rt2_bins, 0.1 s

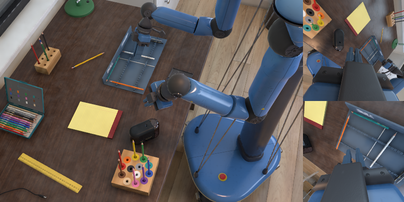R 457 -288 117, 33 28 -90, 14 -96 -25, 16. L 465 91 265, 41 -37 -83, 15 -88 46, 6. Base. Camera 564 850 1357, -8 -57 -82, -98 18 -2

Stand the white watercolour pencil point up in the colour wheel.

0 122 118 122 121 136 106 211 128 150 126 145 128 145 255 128 128 128
